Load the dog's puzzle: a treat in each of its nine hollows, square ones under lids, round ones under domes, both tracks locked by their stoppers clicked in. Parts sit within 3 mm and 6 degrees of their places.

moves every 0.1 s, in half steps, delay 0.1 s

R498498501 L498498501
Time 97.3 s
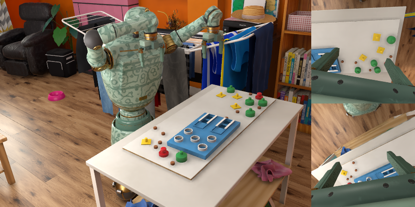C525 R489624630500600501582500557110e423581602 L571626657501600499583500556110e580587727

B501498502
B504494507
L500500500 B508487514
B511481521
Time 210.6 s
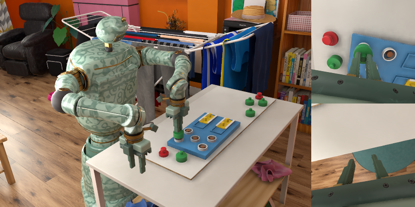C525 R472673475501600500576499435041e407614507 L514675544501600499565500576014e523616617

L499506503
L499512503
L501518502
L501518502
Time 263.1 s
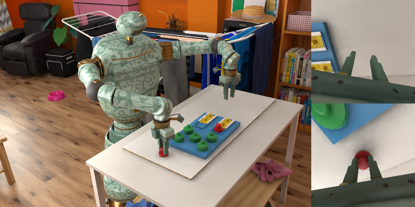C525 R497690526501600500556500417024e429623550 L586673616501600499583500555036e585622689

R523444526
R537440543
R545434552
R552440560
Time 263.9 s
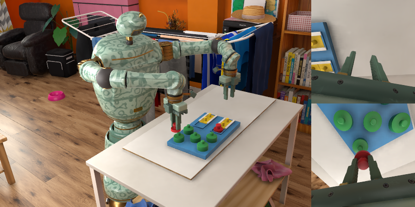C525 R514670543500600500556500417024e442612557 L586673616501600499583500555036e585622689

R568500574
R569506575
R568512574
R566524570
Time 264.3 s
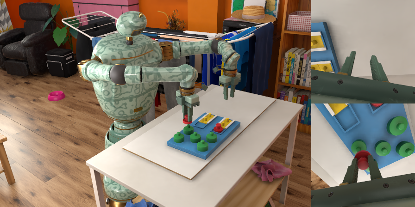C525 R528670559500600500556500417024e456612566 L586673616501600499583500555036e585622689

R560540564
R549548554
R536544541
R522530524
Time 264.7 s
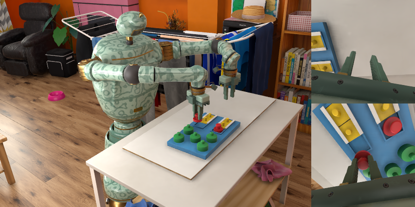C525 R541677572500600500556500417024e468618578 L587673616501600499583500555036e585622689

hold
hold
R500498500
hold
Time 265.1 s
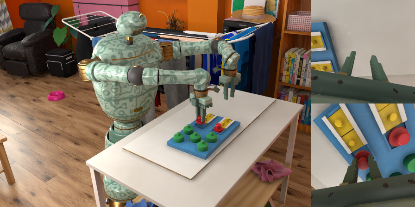C525 R544681575501600500556499417024e471621582 L586673616501600499583500555036e585622689

hold
R498500501
R498508501
R498516501
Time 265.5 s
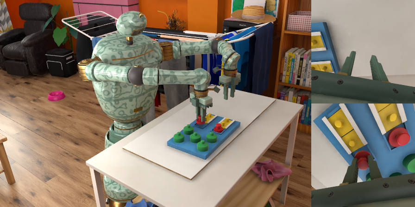C525 R544681575501600500556500417024e471621582 L586673616501600499583500555036e585622689

R498518501
R500516500
R500512500
R500510500
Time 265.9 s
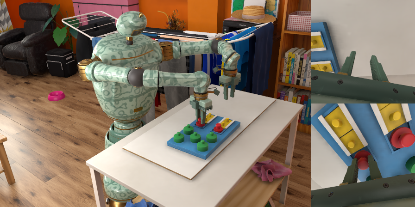C525 R544685575501600500556500417024e471623582 L586673616501600499583500555036e585622689

R500508500
hold
hold
R500500500
hold
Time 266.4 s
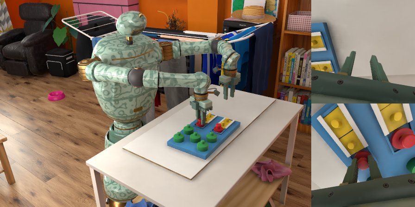C525 R544686576501600500556499417024e472624582 L586673616501600499583500555036e585622689

hold
hold
R500498500
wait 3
R500498500500500500516
hold
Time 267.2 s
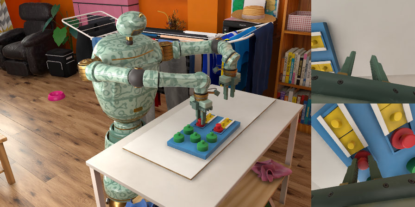C525 R544686576501600500556500417024e472623582 L586673616501600499583500555036e585622689

hold
hold
R498494501
R498470501
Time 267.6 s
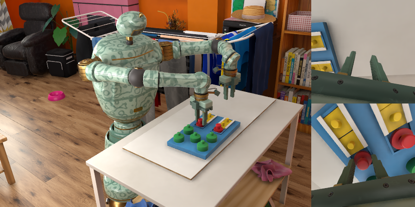C525 R544685576501600500556500417040e472623582 L586673616501600499583500555036e585622689

R491448496
R465448488
R434458479
R410464468
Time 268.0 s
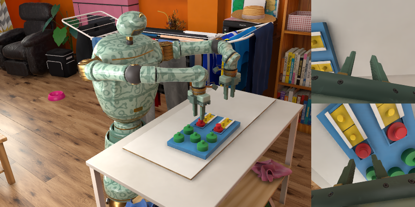C525 R540677574501600500556499417040e468618578 L587673616501600499583500555036e585622689

R399464465
R394468463
R394472463
R393478462
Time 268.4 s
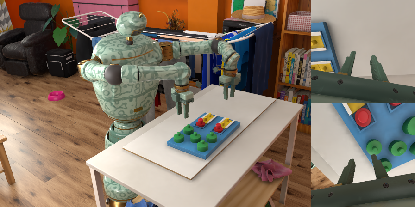C525 R519670567502600499556499417040e449610561 L586673616501600499583500555036e585622689

R391484463
R390492461
R393494462
R409498469
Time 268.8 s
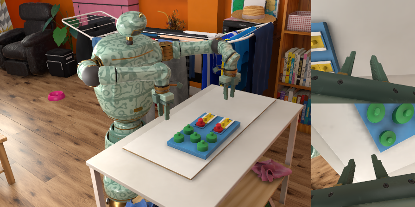C525 R497667559502600500556499417040e427607551 L586673616501600499583500555036e585622689

R433502477501500502500
R465502488
hold
hold
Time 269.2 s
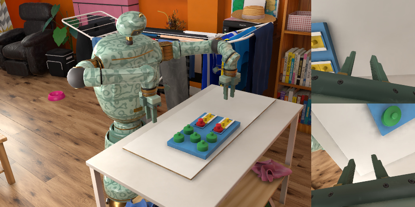C525 R485667555501600500556499417040e412607549 L586673616501600499583500555036e585622689

R498500501
hold
hold
hold
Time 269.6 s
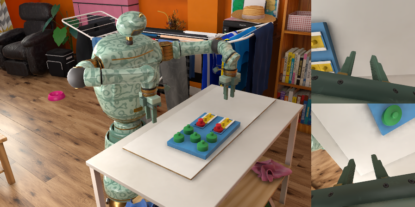C525 R485667555501600500556500417040e412607549 L586673616501600499583500555036e585622689

hold
hold
hold
hold
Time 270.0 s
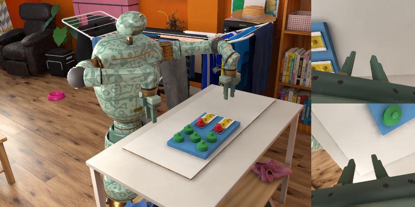C525 R485667555501600500556500417040e412607549 L586673616501600499583500555036e585622689

done
